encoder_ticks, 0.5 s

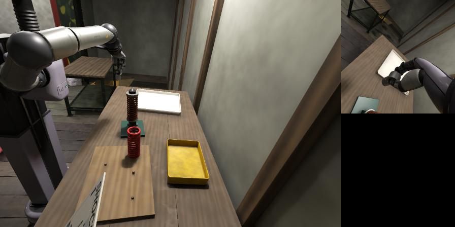R joints 130 39 80 112 -51 -57 -8, 379 51 290, 0 0 -100, 21 98 0, 10, tips 13 29 104, 20 51 105, 5 51 105, -9 36 47. Torso joints 753. Base. Camera 572 -757 539, 10 86 -50, 99 -5 12
3522,2490,2963,3317,1466,1397,1956,10,13,29,104,20,51,105,5,51,105,-9,36,47,753,0,0,2048

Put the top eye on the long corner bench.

3396,2443,2846,3440,1297,1604,1947,0,14,45,98,18,42,102,5,41,101,-9,36,47,753,0,0,2048
